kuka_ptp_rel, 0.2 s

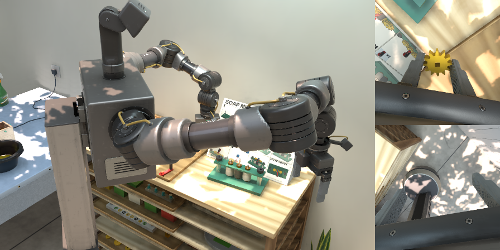R joints 119 42 -115 97 -83 21 142, 532 -353 373, 0 0 -100, 0 -100 0, 110. L joints 86 47 -108 101 -70 -7 40, 490 348 139, 1 0 -100, -97 25 0, 43. Torso joints 909. Base. Camera -66 -1075 1029, 27 84 -47, 95 -30 2

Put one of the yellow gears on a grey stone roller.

R: PTP_REL {A1 -0.01, A2 0.01, A3 0.01, A4 0.07, A5 0.02, A6 -0.03, A7 0.06}
L: PTP_REL {A1 0.54, A2 -5.90, A3 1.34, A4 -1.15, A5 -1.61, A6 1.02, A7 15.49}
L: GRIP(33.1)
